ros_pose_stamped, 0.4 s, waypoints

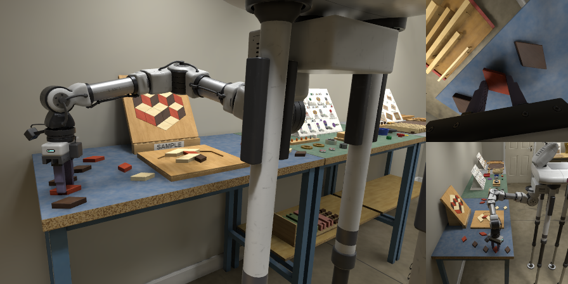R 560 430 22, 0 0 -100, 87 -49 0, 37. Base. Camera -232 492 300, 81 -54 -21, -55 -84 2
pose: {position: {x: 0.5600, y: 0.4305, z: 0.0215}, orientation: {x: -0.863, y: -0.505, z: 0.000, w: 0.000}}
gripper: {position: 0.0372}
base: {forward: 0.0000, left: 0.0000, turn_left: 0.000}

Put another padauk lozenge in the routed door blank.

pose: {position: {x: 0.5628, y: 0.4204, z: 0.0574}, orientation: {x: -0.877, y: -0.481, z: 0.000, w: 0.000}}
gripper: {position: 0.0272}
